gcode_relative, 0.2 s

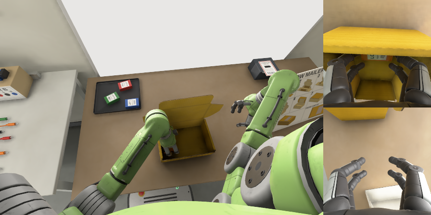R 370 -412 849, 0 17 -99, 100 1 0, 53, tips 18 -34 147, 18 35 146, -18 35 146, -18 -35 147. L 317 -88 774, -1 -26 -97, 100 4 -2, 71, tips 18 43 147, 18 -44 147, -18 -39 147, -18 38 146. Base. Camera 98 -10 1509, 49 -7 -87, -13 -99 0

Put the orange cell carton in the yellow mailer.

T1 G91 G1 X0.0 Y0.0 Z0.0 A0.0 B0.0 C0.0 S52.8
T2 G91 G1 X0.0 Y0.5 Z-0.7 A0.0 B0.0 C0.0 S56.2
T2 M100 (thumb) 0.0 1.2 0.2
T2 M100 (index) 0.0 -1.0 0.0
